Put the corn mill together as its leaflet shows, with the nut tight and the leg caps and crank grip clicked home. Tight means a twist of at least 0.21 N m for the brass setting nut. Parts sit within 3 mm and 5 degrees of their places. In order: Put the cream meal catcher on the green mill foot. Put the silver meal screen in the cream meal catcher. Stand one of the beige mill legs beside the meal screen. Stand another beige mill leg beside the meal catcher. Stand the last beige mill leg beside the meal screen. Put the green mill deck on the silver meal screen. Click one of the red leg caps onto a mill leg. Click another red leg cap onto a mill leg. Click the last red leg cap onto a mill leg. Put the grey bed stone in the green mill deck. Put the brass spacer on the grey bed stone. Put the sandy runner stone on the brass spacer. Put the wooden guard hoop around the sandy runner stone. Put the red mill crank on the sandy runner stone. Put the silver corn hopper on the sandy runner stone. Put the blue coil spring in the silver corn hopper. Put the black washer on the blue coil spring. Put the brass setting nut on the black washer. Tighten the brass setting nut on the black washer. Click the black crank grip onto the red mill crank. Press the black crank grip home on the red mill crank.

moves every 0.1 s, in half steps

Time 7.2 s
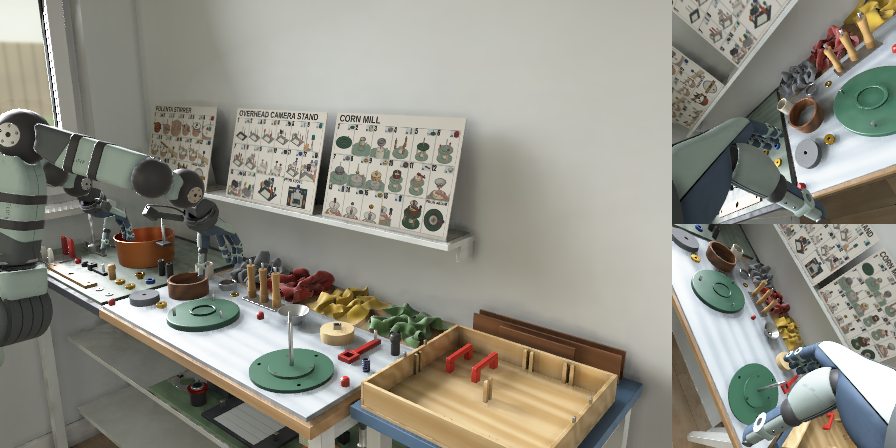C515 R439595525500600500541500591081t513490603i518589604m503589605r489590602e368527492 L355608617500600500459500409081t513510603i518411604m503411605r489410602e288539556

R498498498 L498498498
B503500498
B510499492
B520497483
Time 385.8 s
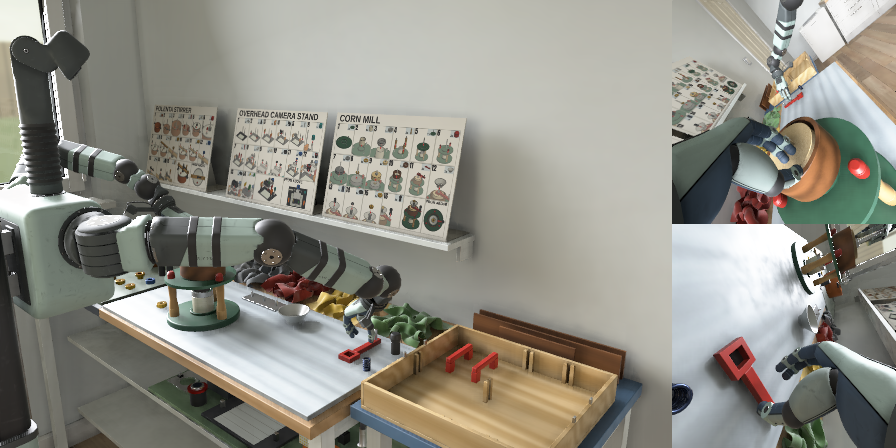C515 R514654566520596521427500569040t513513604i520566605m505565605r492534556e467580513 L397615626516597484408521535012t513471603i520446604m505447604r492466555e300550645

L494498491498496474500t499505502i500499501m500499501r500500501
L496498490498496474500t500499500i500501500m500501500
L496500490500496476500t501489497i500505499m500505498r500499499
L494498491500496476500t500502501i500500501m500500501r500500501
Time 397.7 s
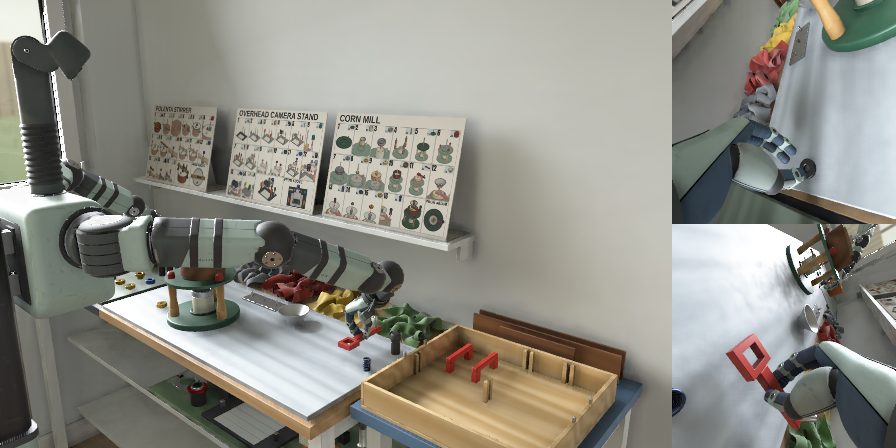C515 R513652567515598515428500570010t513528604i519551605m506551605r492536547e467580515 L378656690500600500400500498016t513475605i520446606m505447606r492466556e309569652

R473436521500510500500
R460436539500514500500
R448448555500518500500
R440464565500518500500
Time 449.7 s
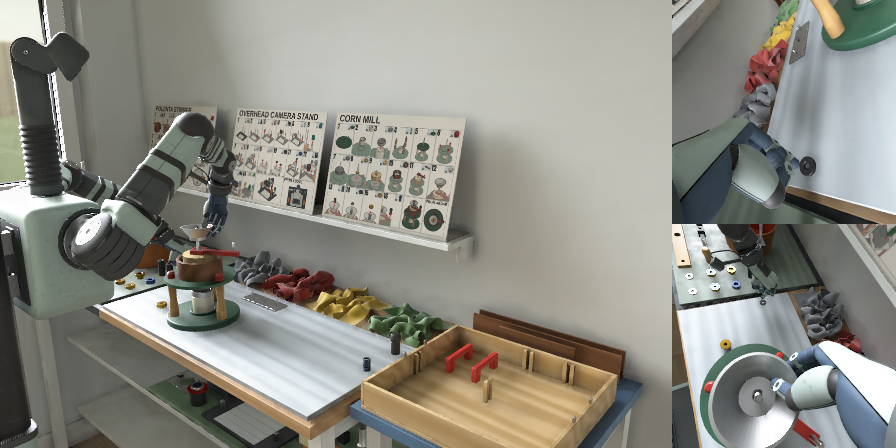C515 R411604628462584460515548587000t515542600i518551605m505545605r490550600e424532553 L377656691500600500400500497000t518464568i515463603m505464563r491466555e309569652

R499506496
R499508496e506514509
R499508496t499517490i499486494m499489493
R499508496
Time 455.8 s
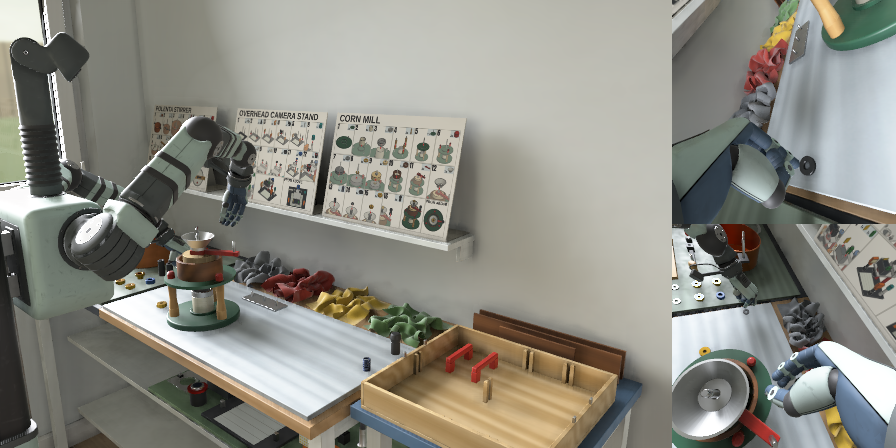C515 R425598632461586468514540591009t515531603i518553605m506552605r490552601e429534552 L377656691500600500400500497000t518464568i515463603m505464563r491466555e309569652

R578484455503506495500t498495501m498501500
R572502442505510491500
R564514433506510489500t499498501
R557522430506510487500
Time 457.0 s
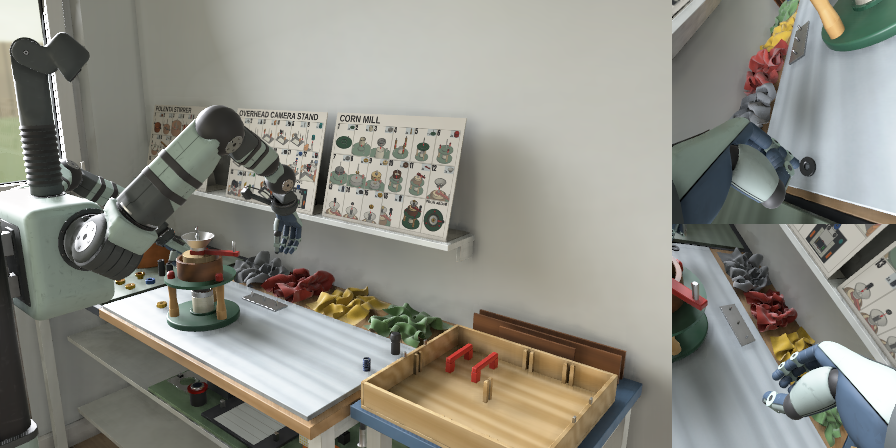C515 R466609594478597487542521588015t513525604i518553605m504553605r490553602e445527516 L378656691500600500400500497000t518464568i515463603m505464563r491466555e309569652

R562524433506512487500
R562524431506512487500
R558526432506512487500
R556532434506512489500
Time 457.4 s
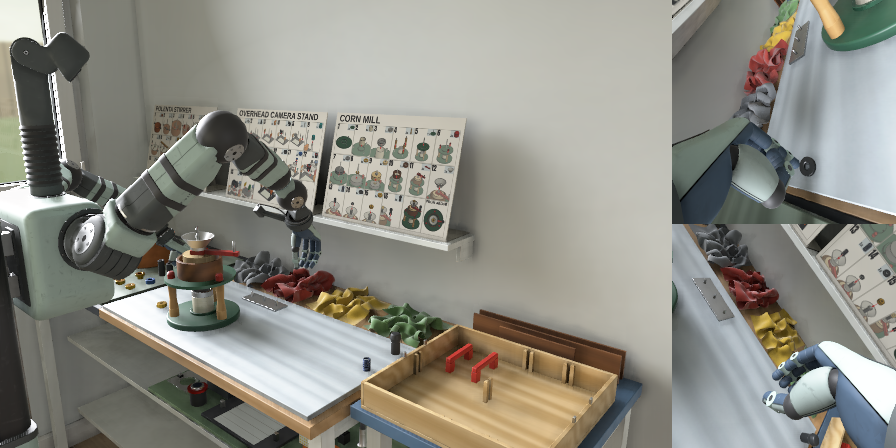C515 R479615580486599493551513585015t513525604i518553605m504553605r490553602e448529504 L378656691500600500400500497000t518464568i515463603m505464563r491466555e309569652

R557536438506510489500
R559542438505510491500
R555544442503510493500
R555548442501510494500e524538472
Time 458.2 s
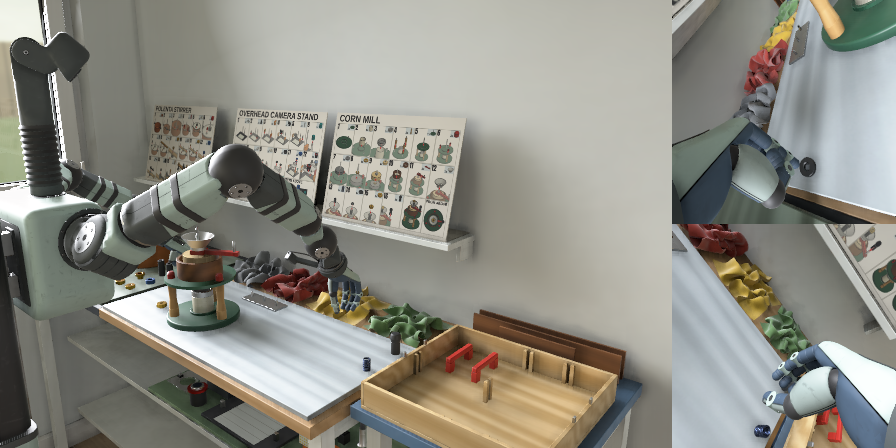C515 R503634556496600498563504577015t513525604i518553605m504553605r490553602e456543490 L378656691500600500400500497000t518464568i515463603m505464563r491466555e309569652

R551552443503508493500
R548548448503508493500
R541544455501508496500
R529542469502506498500
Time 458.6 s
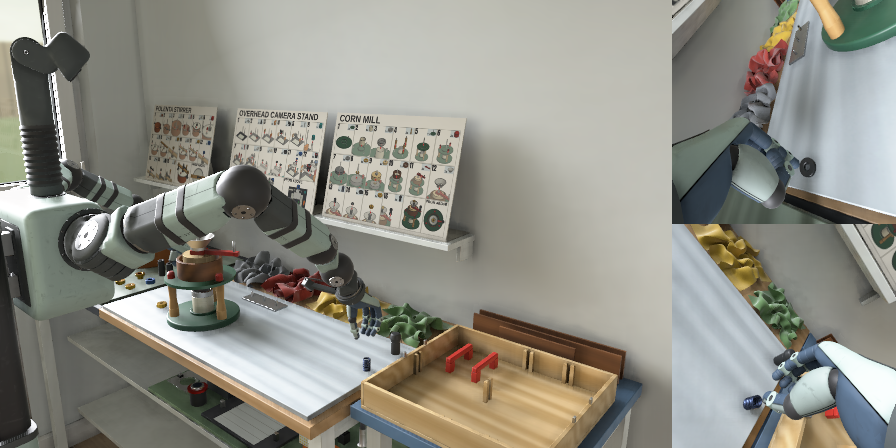C515 R513644546499600500568501573015t513525604i518553605m504553605r490553602e459551487 L378656690500600500400500497000t518464568i515463603m505464563r491466555e309569652

R514542484
R505538493500500498500
R502530498
R500516500
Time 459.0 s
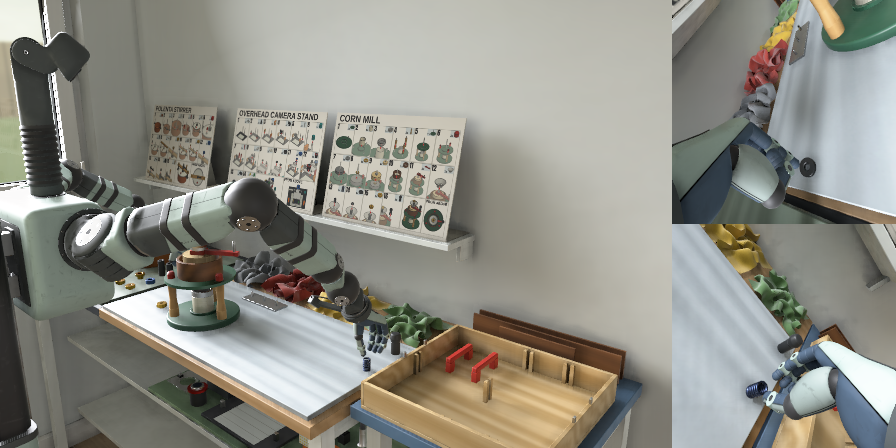C515 R516652543500600500568500573015t513525604i518553605m504553605r490553602e462556488 L378656691500600500400500497000t518464568i515463603m505464563r491466555e309569652

hold
hold
hold
hold
R498500500
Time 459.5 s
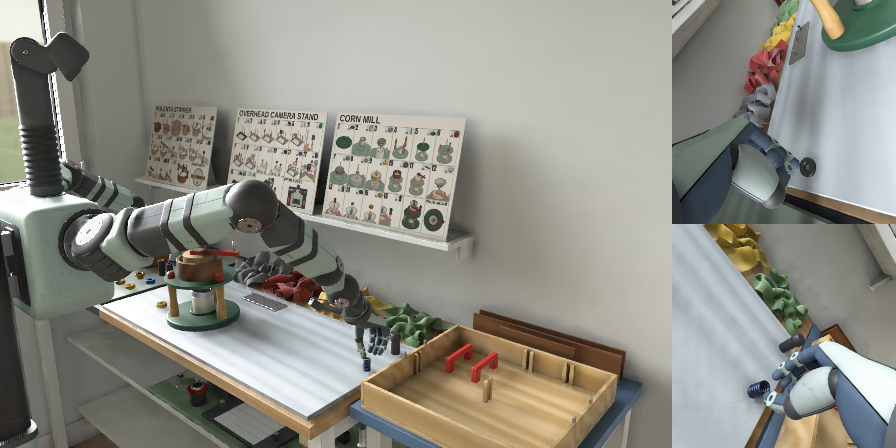C515 R516653544500600500569500573015t513525604i518553605m504553605r490553602e462557488 L378656690500600500400500497000t518464568i515463603m505464563r491466555e309569652

R496498503
hold
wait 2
Rt500499500i500501500
Rt499494501i500508502m500504501r500499500
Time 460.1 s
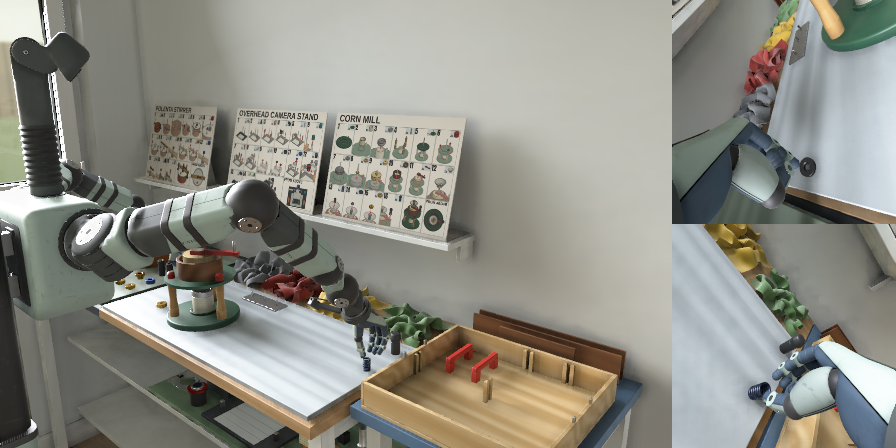C515 R516653544500600500569500573016t513525605i518554605m504553605r490553602e462557488 L378656690500600500400500497000t518464568i515463603m505464563r491466555e309569652

Rt499483502i501520502m500514502r501489492
Rt500472501i501527501m501526502r502480476
Rt500470498i502525498m501531500r501483463
Ri501518496m501524498r501491466
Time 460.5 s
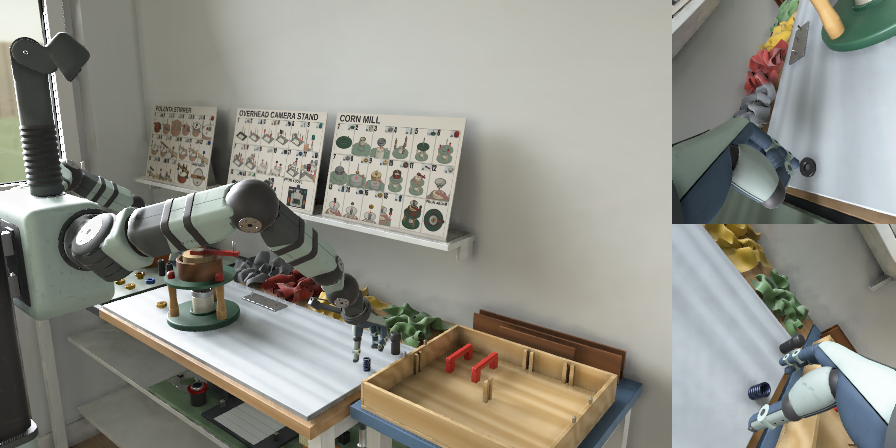C515 R516653544500600500569500573073t512496605i519582606m505582607r491533572e462557488 L378656691500600500400500497000t518464568i515463603m505464563r491466555e309569652

Rm501513498
Rr500499492
Rr500500495
R498500498t500503501i501500500m500498500r500501496
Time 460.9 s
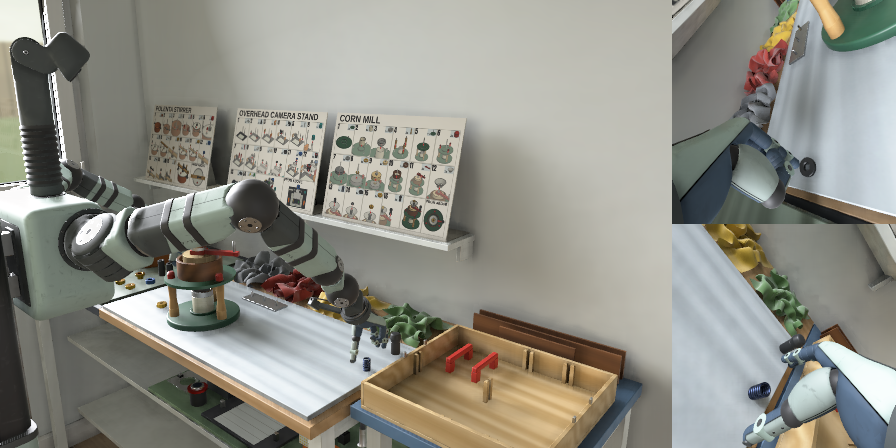C515 R516653544500600500569500573081t512490603i519585605m505590606r491533557e462557488 L378656691500600500400500497000t518464568i515463603m505464563r491466555e309569652

R498502498t500505502i500501500m500499500
R500504498t500512503i500498501m500496501r500501498
R498506498t500503501i500501500m500499500r501500500
R498508498t500504500i500497500m500496500r500500501
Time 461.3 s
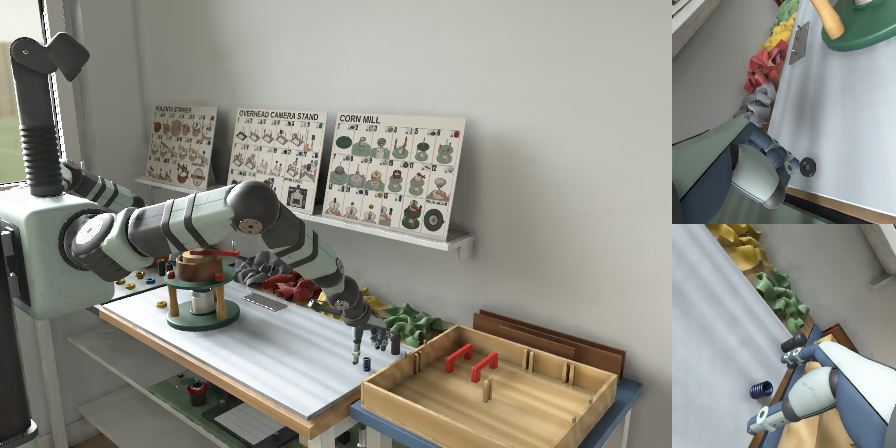C515 R516654544500600500569500573075t512498606i520585606m505587606r492534555e462557489 L378656691500600500400500497000t518464568i515463603m505464563r491466555e309569652

R496508499t500504499i500494499m500494499r500500501
R498510498t500508499i500492499m500490499
R498512498t500508499m500489500
R500510500t500509499i500495499m500489500
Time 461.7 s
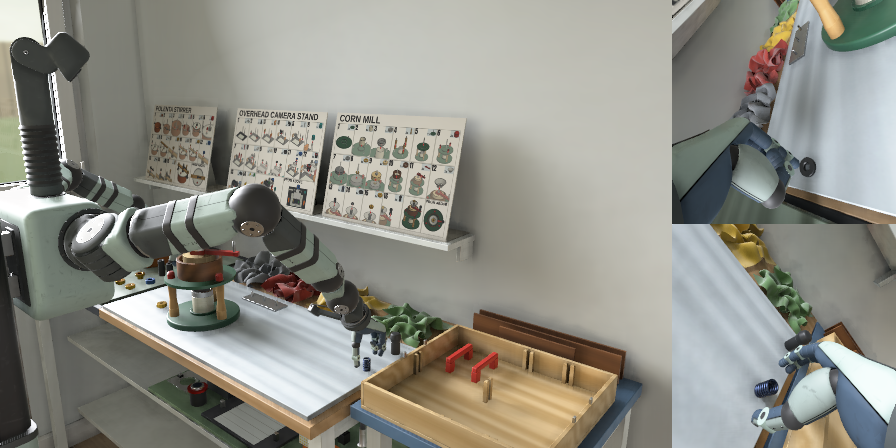C515 R516657544500600500569500573057t513506605i520576605m505576605r492534556e463559490 L378656691500600500400500497000t518464568i515463603m505464563r491466555e309569652

R498510500t500510500i500493500m500489500
R498508498t500505500i500490500m500489500
R498506498t500504500m500495500
R500504498t500503500m500495500
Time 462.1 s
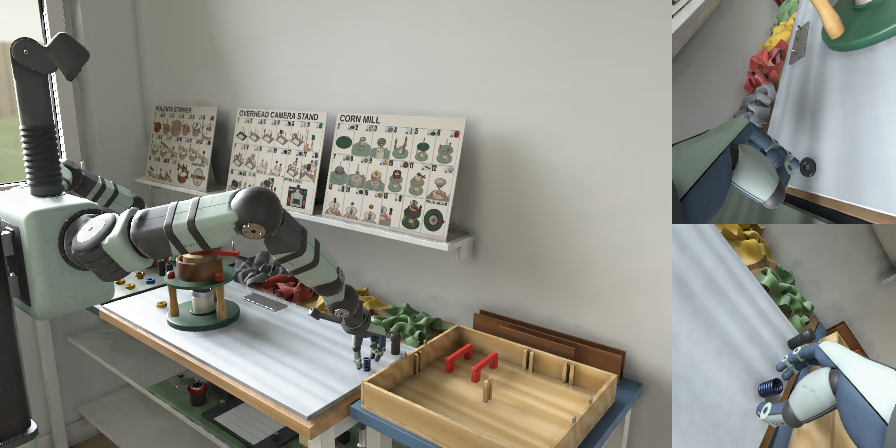C515 R516659544500600500569500573040t513513604i520566605m505565605r492534556e463560490 L378656691500600500400500497000t518464568i515463603m505464563r491466555e309569652

Rt500503500i500496500
Rt500503500i500498500r500500499
R498498498t500499500i501500500
Rt500501500i500499500m500499500
Rt500499500i501500500
Rt500504500i500496500m500496500
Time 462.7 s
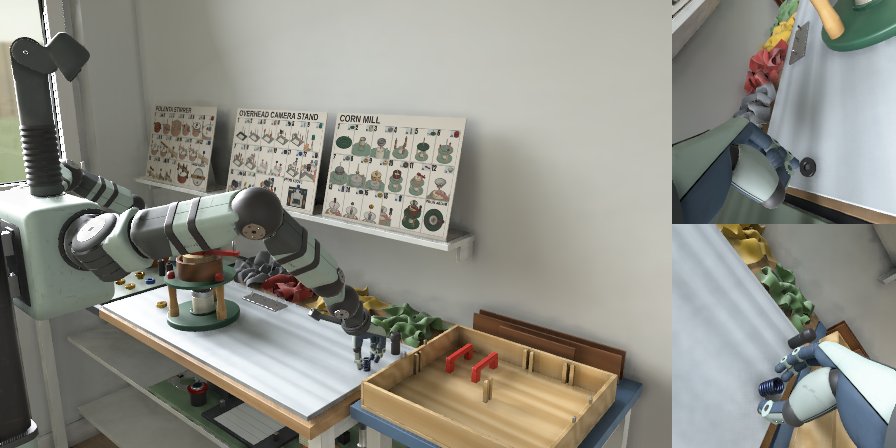C515 R516659544500600500569500573035t513515604i520564605m505562605r492534555e464560490 L378656691500600500400500497000t518464568i515463603m505464563r491466555e309569652

Rt500505500i500495500m500495500
Rm500495500
Rt500504500i500495500m500495500
Rt500504500i500495500m500495500
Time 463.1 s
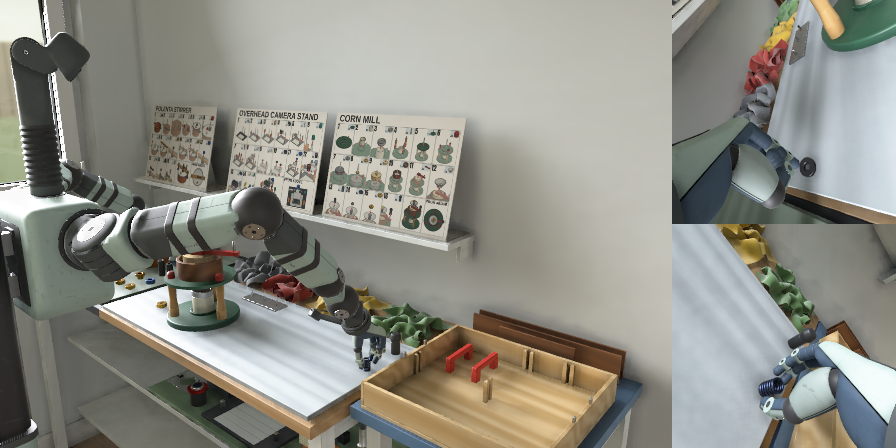C515 R516659544500600500569500573025t513520605i520559605m505557605r492534555e464560490 L378656691500600500400500497000t518464568i515463603m505464563r491466555e309569652

Rt500504500m500495500
Rt500505500i500495500m500495500
Rt500505500i500495500m500495500
Rt500504500i500495500m500495500
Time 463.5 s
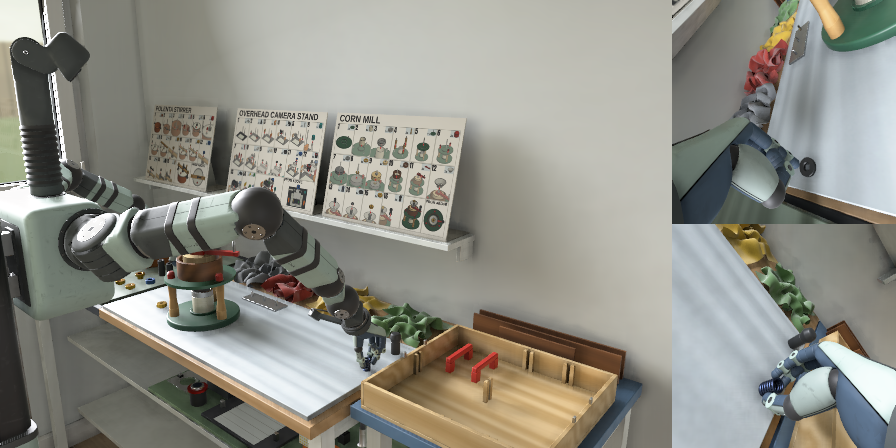C515 R516659544500600500569500573015t513524605i520553605m505550605r492534555e464560490 L378656691500600500400500497000t518464568i515463603m505464563r491466555e309569652

Ri500495500m500495500
Ri500499499m500499499
Rt501509497i499497498m500498498
Rt501514495i499495498m500496497r500500497
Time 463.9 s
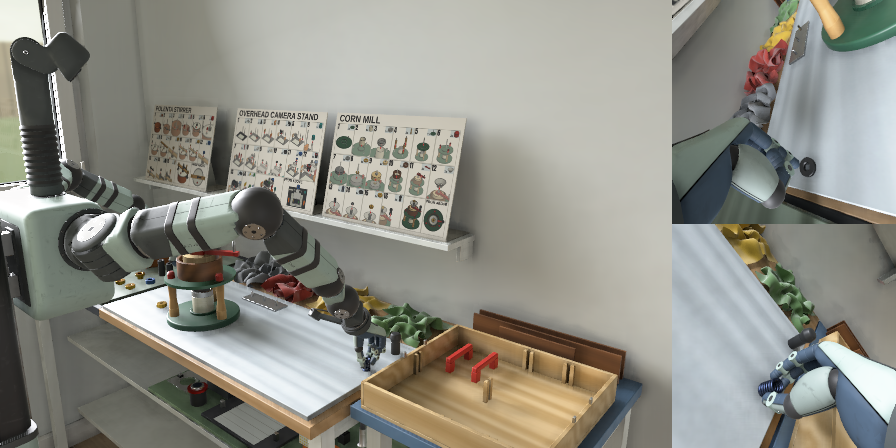C515 R516659544500600500569500573012t513525605i520551605m505549605r492534555e464560490 L378656691500600500400500497000t518464568i515463603m505464563r491466555e309569652

Rt501516495i499494498m500494497
Rt501513496i499493498
Ri498492497r500500498
Rr500500498
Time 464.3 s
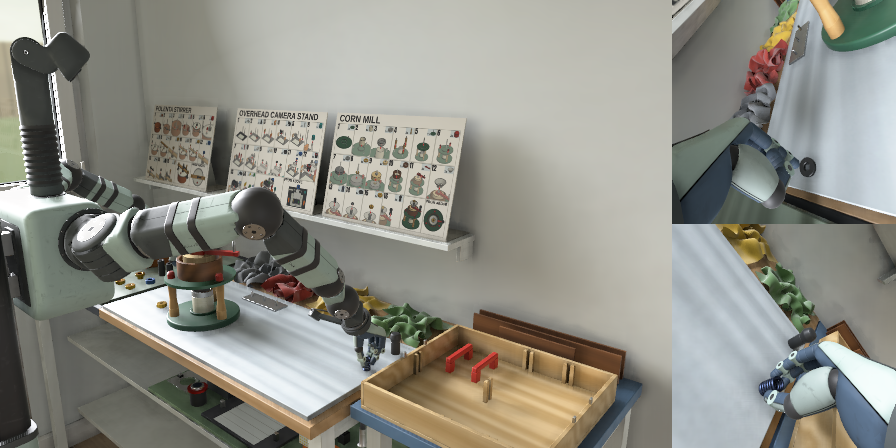C515 R516659544500600500569500573010t513527604i520552605m506549605r492534552e464560490 L378656691500600500400500497000t518464568i515463603m505464563r491466555e309569652

Rr500500498
R498496498
R498486498i499493498r500500498
R498474498e496492490
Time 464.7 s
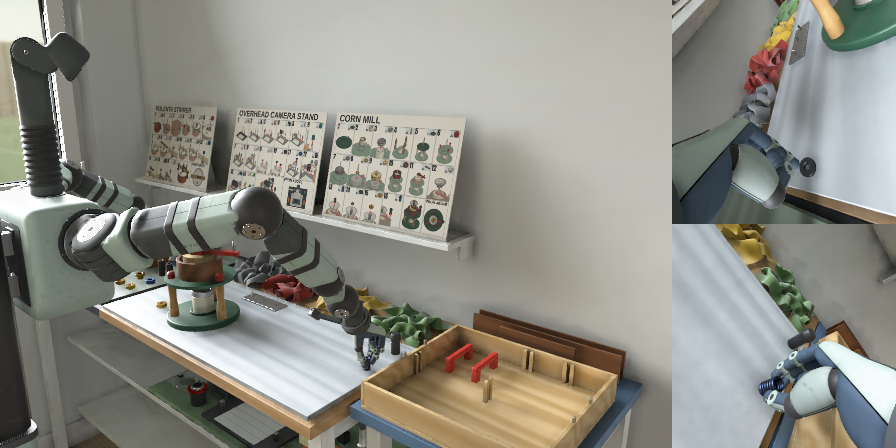C515 R516658544500600500569500573010t513527604i520551605m506549605r492534550e463560490 L378656691500600500400500497000t518464568i515463603m505464563r491466555e309569652

R498462500
R494452503r500501498
R487442508
R475434518
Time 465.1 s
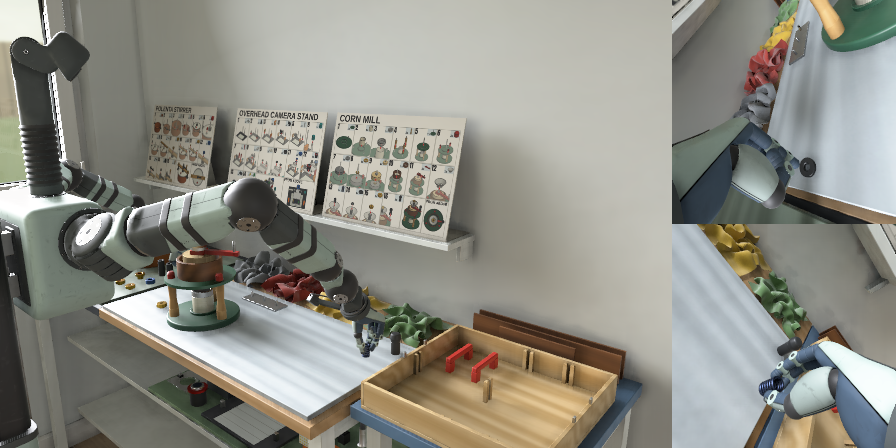C515 R515649545500600500569500573010t513527604i520552605m506549605r492535548e461555487 L378656690500600500400500497000t518464568i515463603m505464563r491466555e309569652

R457434531500498500500
R444436542500496500500r500501500
R439438547
R439440549500496500500
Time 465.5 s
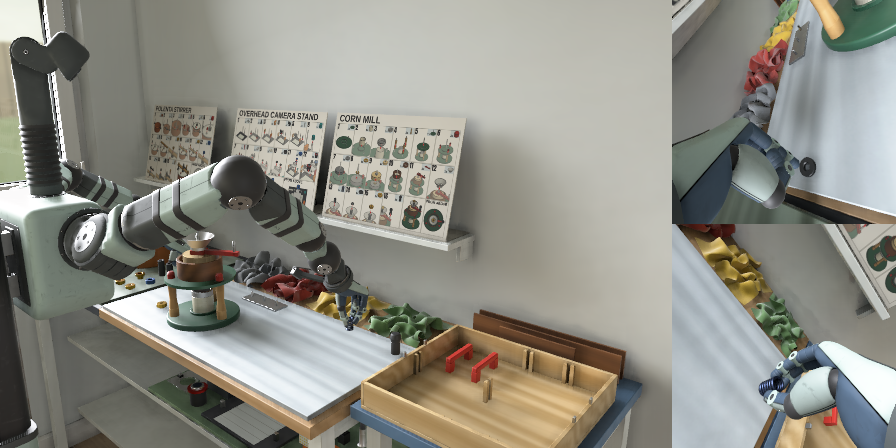C515 R505636553500600500567500574010t513527604i520552605m506549605r492536547e457545487 L378656691500600500400500497000t518464568i515463603m505464563r491466555e309569652

R437438549
R437436549500496500500
R437436549e476460524
R439440549500496502500
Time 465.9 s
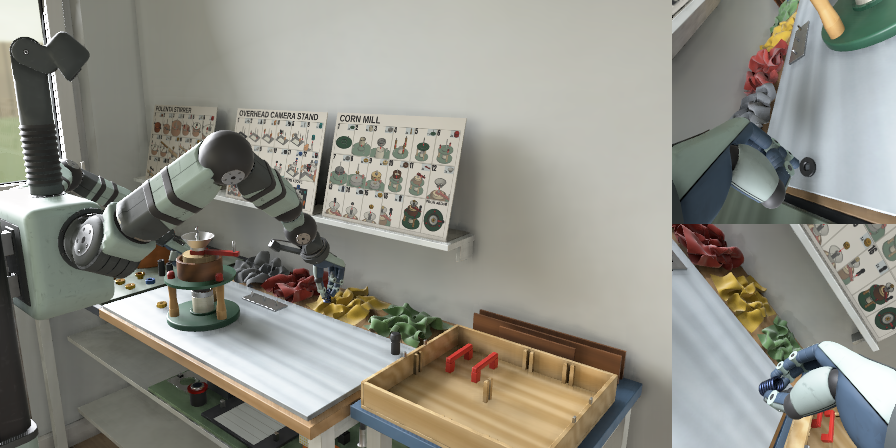C515 R492623563501600500565499576010t513527604i520551605m506549605r492536547e452535491 L378656691500600500400500497000t518464568i515463603m505464563r491466555e309569652

R437440549500496502500
R439442549500496500500
R437444549500496500500
R439444549500496500500
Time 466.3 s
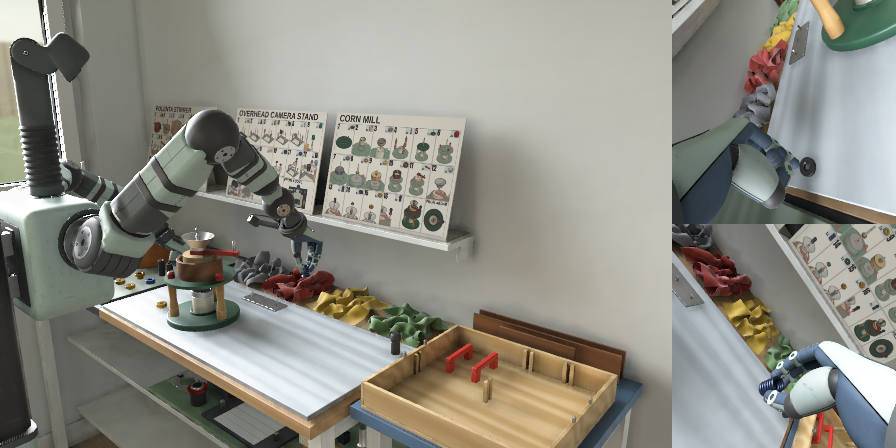C515 R480612574500600500563500577010t513527604i520551605m506549605r492536547e445527496 L378656691500600500400500497000t518464568i515463603m505464563r491466555e309569652

R439444549
R437444549500496500500
R433448547
R429454546500496500500
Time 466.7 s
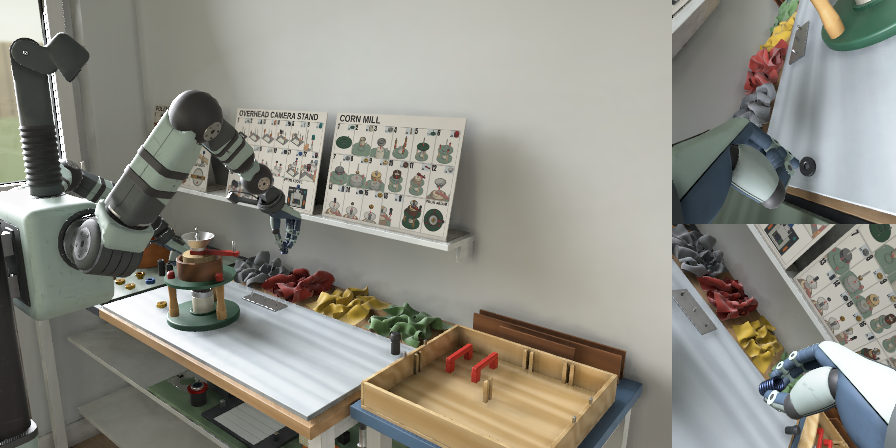C515 R467600585500600500561500579010t513527604i520551605m506548605r492536547e437519503 L378656691500600500400500497000t518464568i515463603m505464563r491466555e309569652

R425464549500494500500
R423474549
R419482550500494502500e471486547
R419486550e470488550
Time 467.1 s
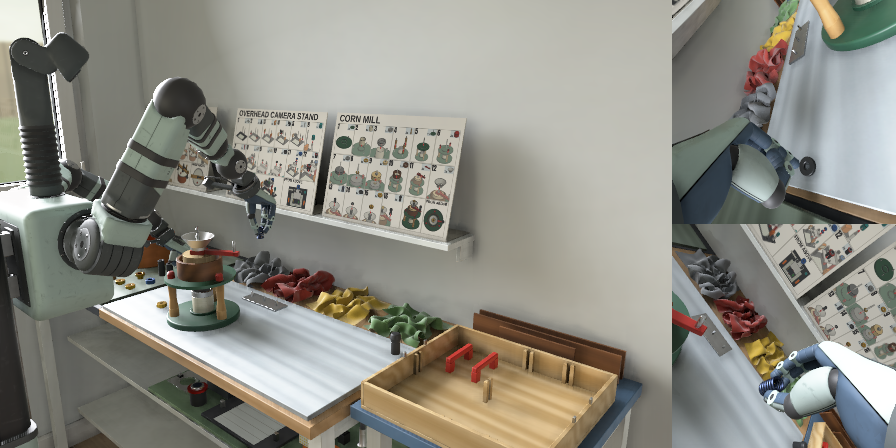C515 R451595595500600500559500581010t513527604i520551605m506548605r492536547e429514512 L377656691500600500400500497000t518464568i515463603m505464563r491466555e309569652

R419488552502494500500e466490552
R421486551502494500500
R419486552
R417488550500496500500
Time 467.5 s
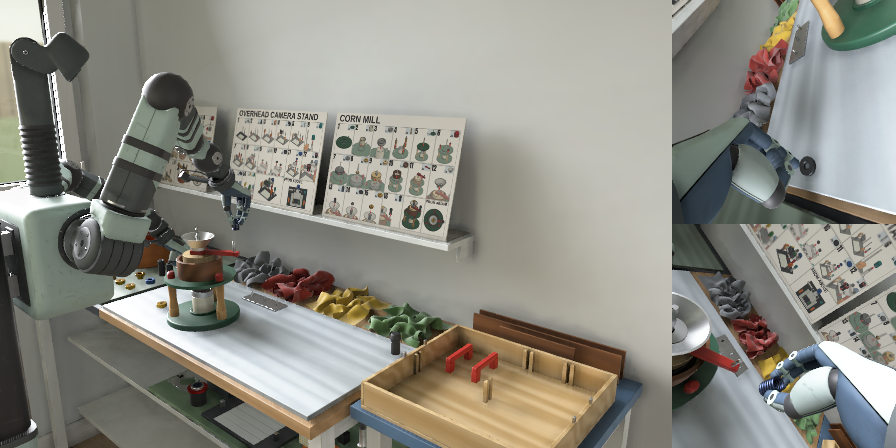C515 R434592607500600500556500583010t513527604i520551605m506548605r492536547e420512522 L377656691500600500400500497000t518464568i515463603m505464563r491466555e309569652

R417488550500494500500
R421488549
R430490542500496502500
R437494535500496502500
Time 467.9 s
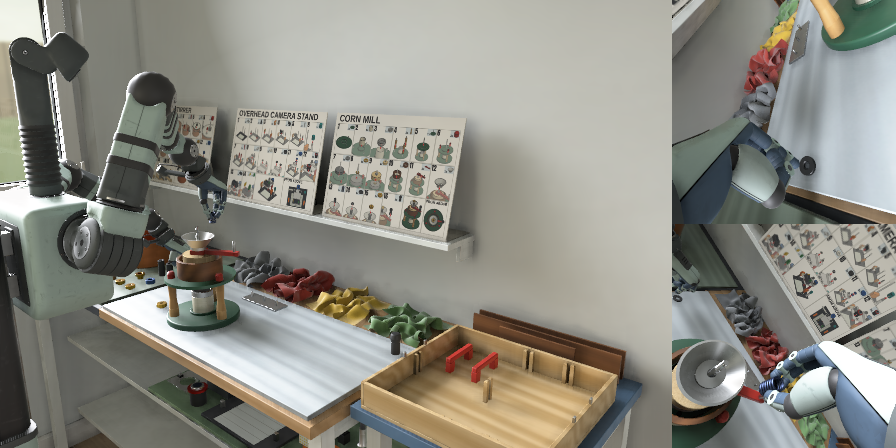C515 R418590617500600500553500585010t513527604i520551605m506548605r492536547e411512532 L377656691500600500400500497000t518464568i515463603m505464563r491466555e309569652

R448504527
R457512519
R469514511502500500500
R481508507
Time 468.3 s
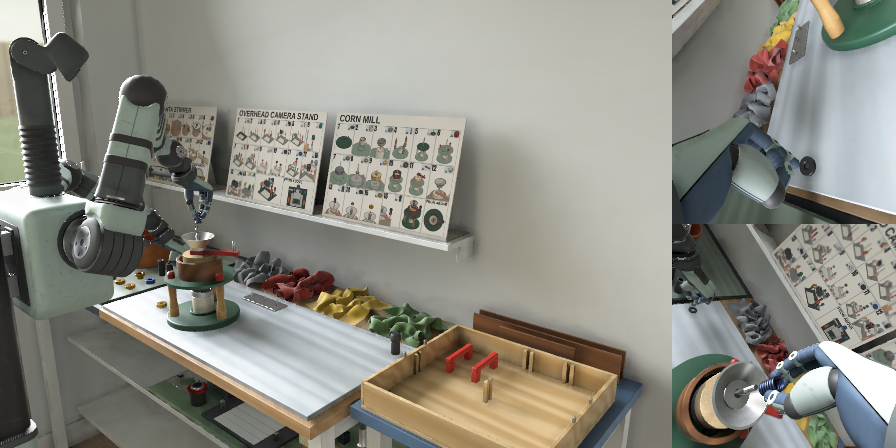C515 R408592623500600500552500585010t513527604i520551605m506548605r492536547e405513537 L377656691500600500400500497000t518464568i515463603m505464563r491466555e309569652

R490504502
hold
hold
hold
hold
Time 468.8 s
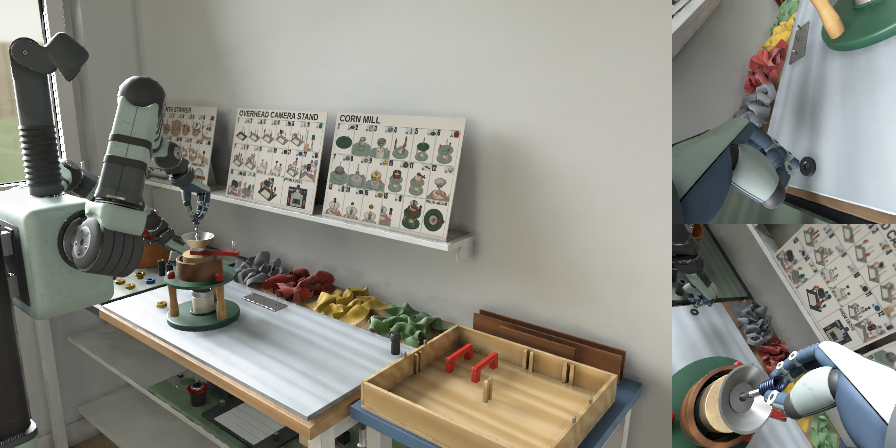C515 R407593623500600500552500585010t513527604i520551605m506548605r492536547e405514538 L378656691500600500400500497000t518464568i515463603m505464563r491466555e309569652

R501498496
R503500493
Rt502513496i499492498
hold
hold
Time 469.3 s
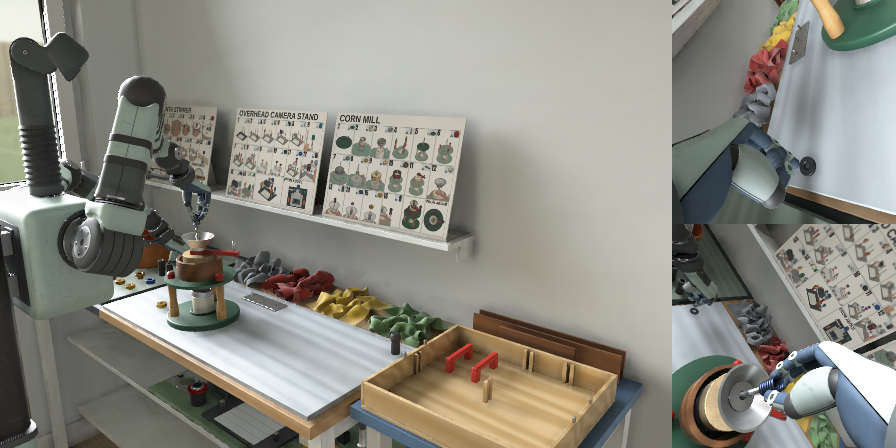C515 R407593623500600500552500585010t513527604i521551605m506548605r492536547e405514538 L377656691500600500400500497000t518464568i515463603m505464563r491466555e309569652

hold
R499500496
R499504496
R499506496
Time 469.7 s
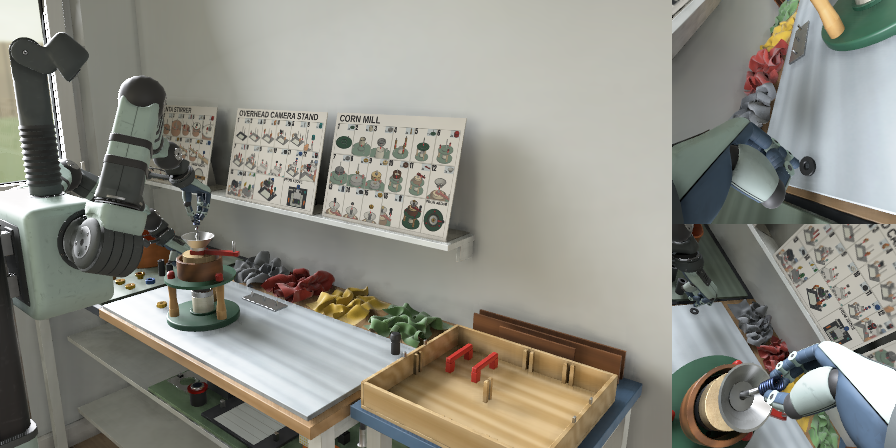C515 R407593623500600500552500585010t513527604i521551606m506548605r492536547e405514538 L377656691500600500400500497000t518464568i515463603m505464563r491466555e309569652

R500506498
R500508498
R499508496
R499510496
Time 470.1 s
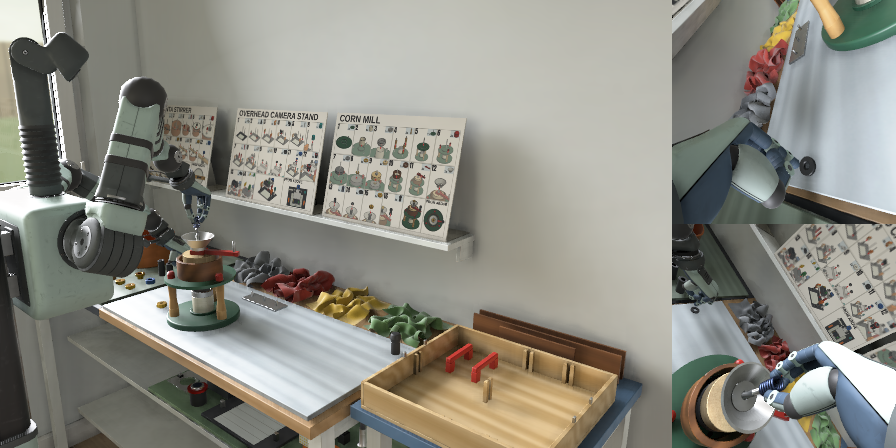C515 R407595623500600500552500585010t513527604i521551606m506548605r492536547e405514539 L377656691500600500400500497000t518464568i515463603m505464563r491466555e309569652

R499510496
R499510496
R501510496
R499510496
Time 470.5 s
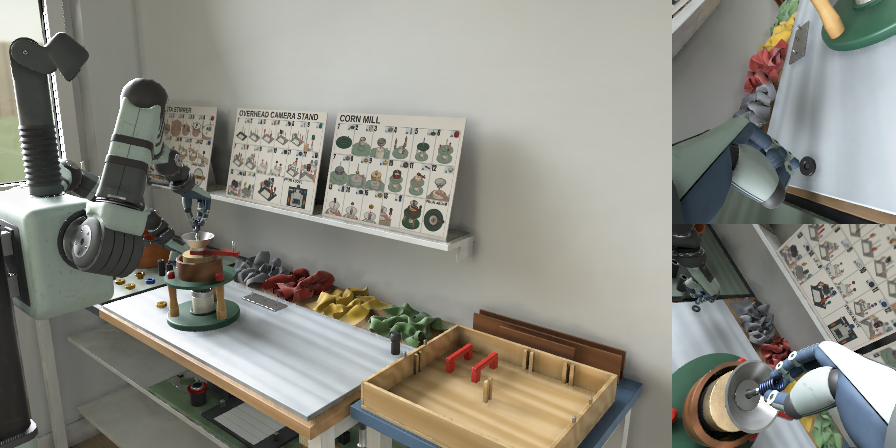C515 R407597623500600500552500585010t513527604i521551606m506548605r492536547e405515540 L377656691500600500400500497000t518464568i515463603m505464563r491466555e309569652

R499510496
R499510496
R499512496
R500512498
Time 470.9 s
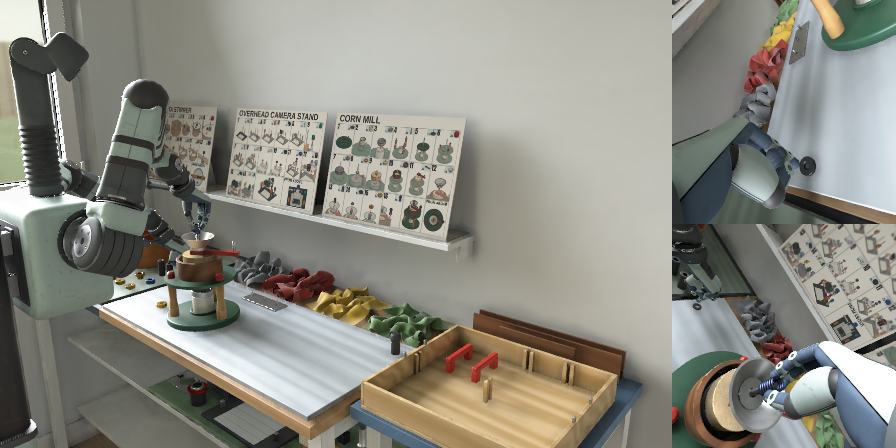C515 R407600623500600500552500585010t513527604i521551606m506548605r492536547e405515541 L377656691500600500400500497000t518464568i515463603m505464563r491466555e309569652

R500510498
R499510496
R499510496
R499510496
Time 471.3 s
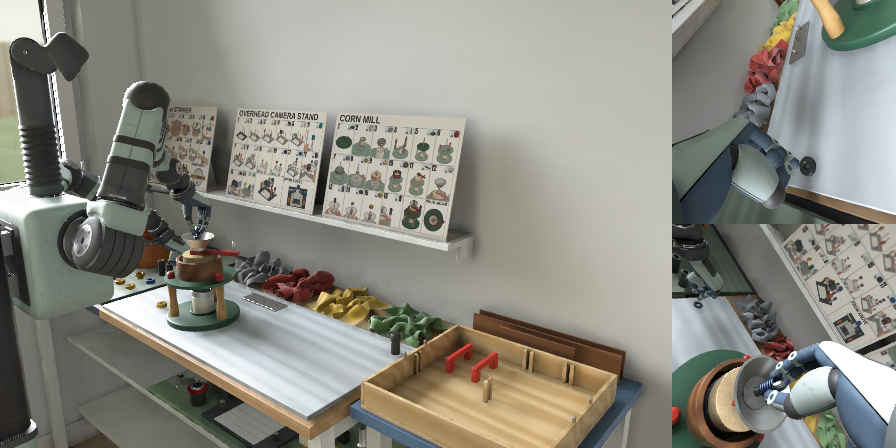C515 R407602623500600500552500585010t513527604i521551606m506548605r492536547e406516542 L377656691500600500400500497000t518464568i515463603m505464563r491466555e309569652

R499508496
R499508496
R500508498
R500508498t503513496i498492497m499495498
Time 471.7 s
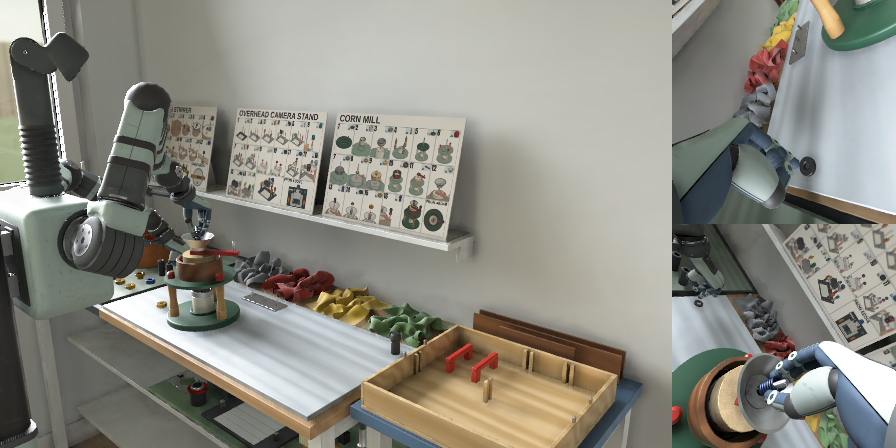C515 R407604623500600500552500585010t513527604i521551606m506548605r492536547e406517544 L378656691500600500400500497000t518464568i515463603m505464563r491466555e309569652

R500506498
R499504496
R499504496
hold
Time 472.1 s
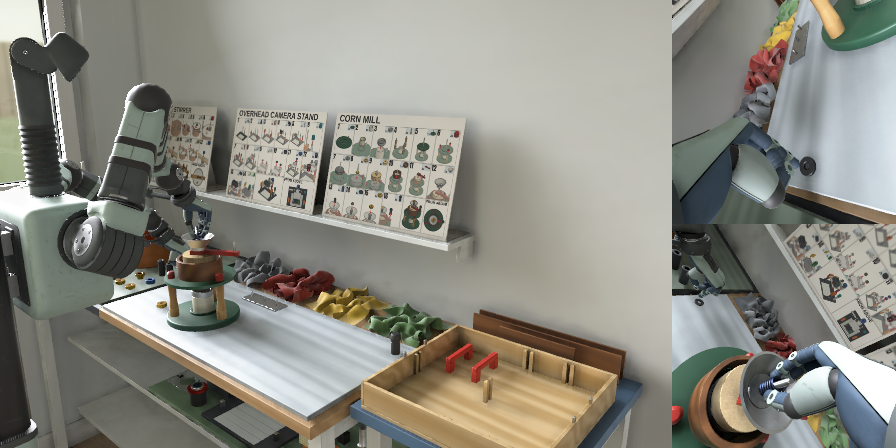C515 R407606623500600500552500585010t513527604i520551605m505548605r492536547e406517544 L378656691500600500400500497000t518464568i515463603m505464563r491466555e309569652

R499502496
R499502496
hold
R500500498
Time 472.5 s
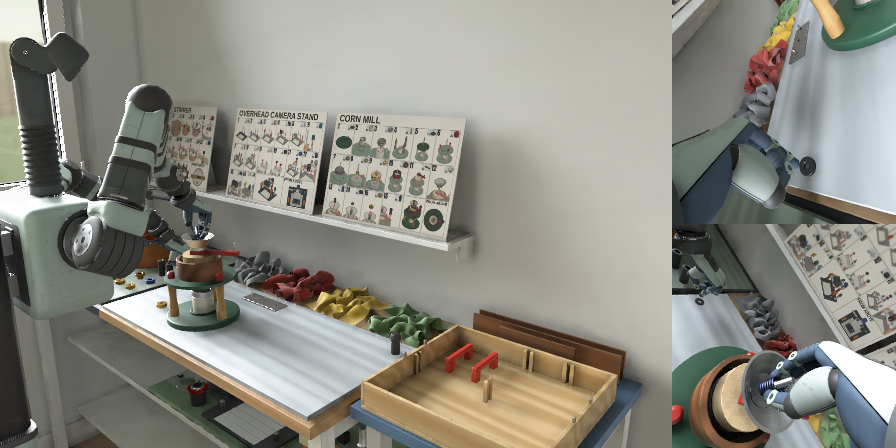C515 R407606623500600500552500585010t513527604i520551605m505548605r492536547e406518545 L377656691500600500400500497000t518464568i515463603m505464563r491466555e309569652

hold
hold
Rt501511497m500497499
Rt501505499i499497499m500499500
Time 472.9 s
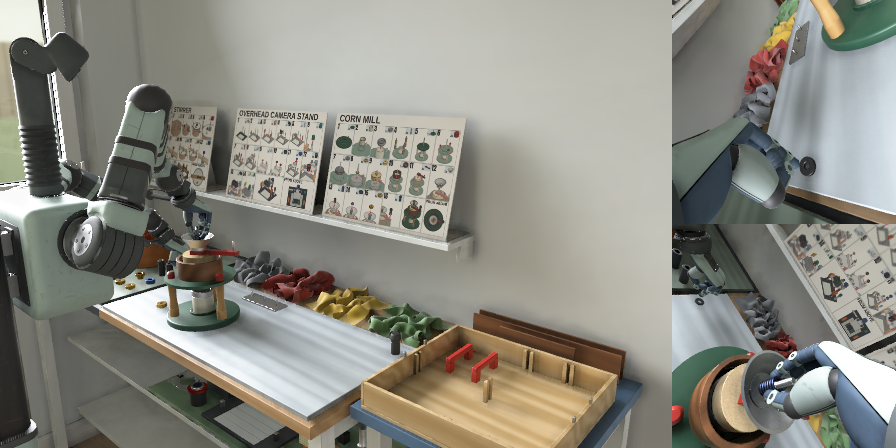C515 R407606623500600500552500585010t513527604i520551605m505548605r492536547e406518545 L377656691500600500400500497000t518464568i515463603m505464563r491466555e309569652

Rt501500500i500501500m500500499
Rt501500500m500501500
Rt500499500i500501500
Ri500501500m500501500
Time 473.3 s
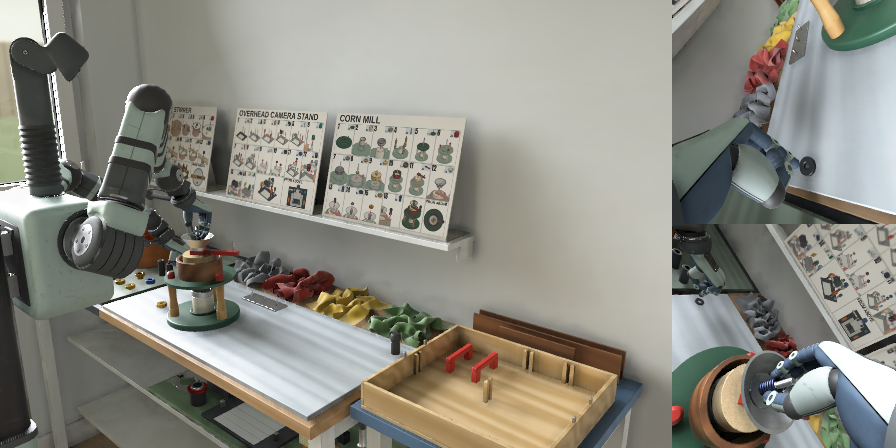C515 R407606623500600500552500585013t513525605i520553605m505549605r492536547e406518545 L377656691500600500400500497000t518464568i515463603m505464563r491466555e309569652

Rt500498500i500502500m500502500
Rt500494500i500505500m500507500r500499501
Rt500492500i500507500m500510500r500499504
Rt500495500r500498505
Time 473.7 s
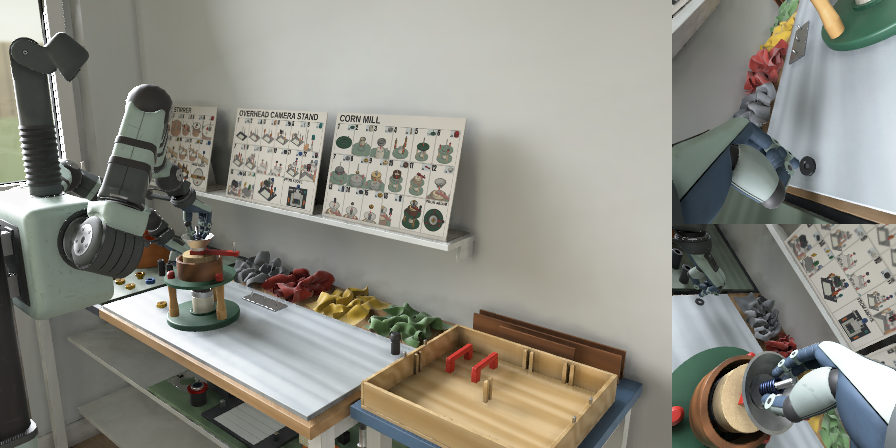C515 R407606623500600500552500585023t513520605i520557605m505555605r492535548e406518545 L377656691500600500400500497000t518464568i515463603m505464563r491466555e309569652

Rr500498505
Rr500499504
Rr500500503
hold
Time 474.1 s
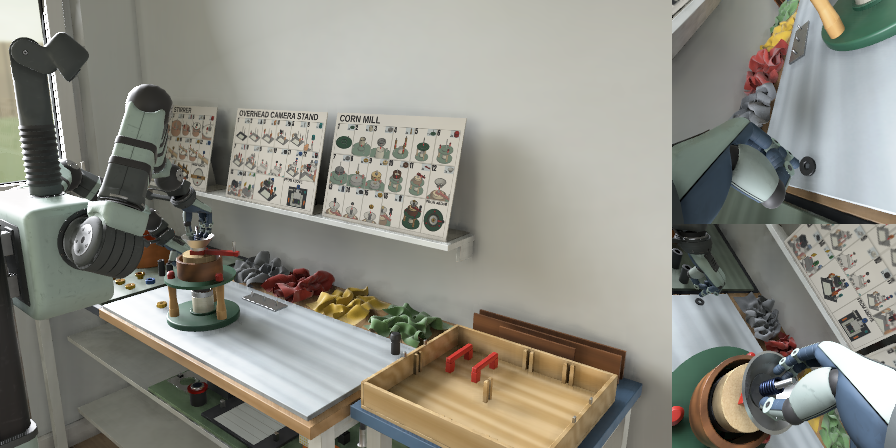C515 R407606623500600500552500585029t513518605i520560605m505560605r492534555e406518545 L377656691500600500400500497000t518464568i515463603m505464563r491466555e309569652

hold
Rr500500501
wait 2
R501488496
R501476496
R499460496
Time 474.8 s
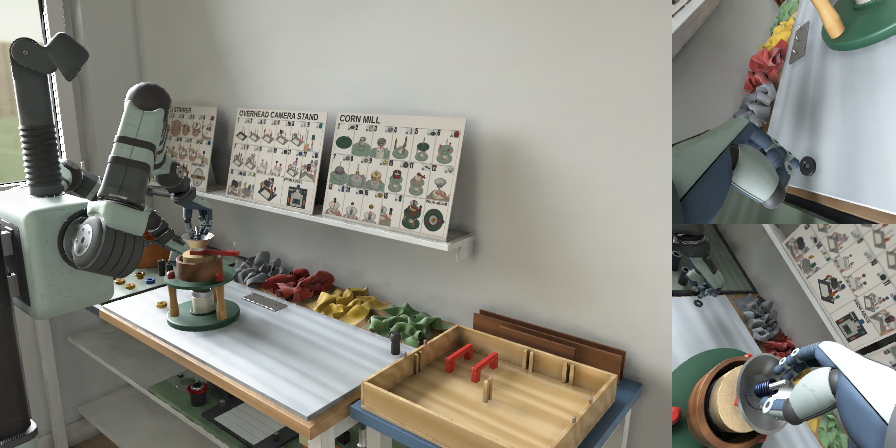C515 R407603623500600500552500585029t513518605i520560605m505560605r492534555e406517543 L377656691500600500400500497000t518464568i515463603m505464563r491466555e309569652

R499452494m500501500
R506444489500496500500
R519444479500492500500t500499500i500501500m500502500
R534464462500484500500
